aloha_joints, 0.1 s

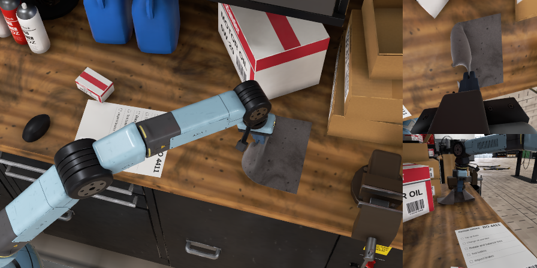R joints -35 44 7 54 -6 73 -49, 832 531 94, 14 10 -99, 99 -1 14, 3. Camera 952 -348 1756, -15 45 -88, 96 27 -3
[-0.614, 0.764, 0.126, 0.941, -0.106, 1.272, -0.852, 0.03]

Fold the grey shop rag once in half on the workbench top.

[-0.609, 0.778, 0.125, 0.922, -0.109, 1.257, -0.859, 0.05]
